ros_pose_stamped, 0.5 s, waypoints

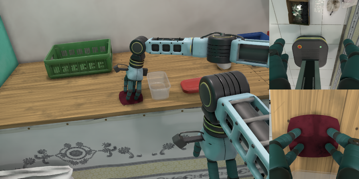R 575 -581 20, 26 3 -97, 12 -99 0, 51, tips 19 -34 131, 19 33 131, -19 33 131, -19 -31 131. L 408 -45 121, 0 0 -100, 0 -100 0, 112, tips 19 66 131, 19 -66 131, -19 -66 131, -19 66 131. Camera 571 305 581, -1 -85 -52, -99 7 -9
right_pose: {position: {x: 0.5751, y: -0.5805, z: 0.0196}, orientation: {x: -0.990, y: -0.059, z: -0.130, w: 0.007}}
right_gripper: {position: 0.0508}
right_thumb: {thumb_x: 0.0186, thumb_y: -0.0337, thumb_z: 0.1310}
right_index: {index_x: 0.0186, index_y: 0.0333, index_z: 0.1308}
right_middle: {middle_x: -0.0186, middle_y: 0.0327, middle_z: 0.1307}
right_ring: {ring_x: -0.0186, ring_y: -0.0311, ring_z: 0.1306}
left_pose: {position: {x: 0.4085, y: -0.0449, z: 0.1207}, orientation: {x: -1.000, y: 0.000, z: 0.001, w: 0.001}}
left_gripper: {position: 0.1117}
left_thumb: {thumb_x: 0.0186, thumb_y: 0.0661, thumb_z: 0.1310}
left_index: {index_x: 0.0186, index_y: -0.0661, index_z: 0.1310}
left_middle: {middle_x: -0.0186, middle_y: -0.0661, middle_z: 0.1310}
left_ring: {ring_x: -0.0186, ring_y: 0.0661, ring_z: 0.1310}

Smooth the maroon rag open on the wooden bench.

right_pose: {position: {x: 0.5538, y: -0.5509, z: 0.0136}, orientation: {x: -1.000, y: -0.019, z: -0.024, w: 0.002}}
right_gripper: {position: 0.0520}
right_thumb: {thumb_x: 0.0186, thumb_y: -0.0343, thumb_z: 0.1310}
right_index: {index_x: 0.0186, index_y: 0.0342, index_z: 0.1308}
right_middle: {middle_x: -0.0186, middle_y: 0.0355, middle_z: 0.1317}
right_ring: {ring_x: -0.0186, ring_y: -0.0364, ring_z: 0.1315}
left_pose: {position: {x: 0.4087, y: -0.0453, z: 0.1205}, orientation: {x: -1.000, y: -0.001, z: 0.000, w: 0.001}}
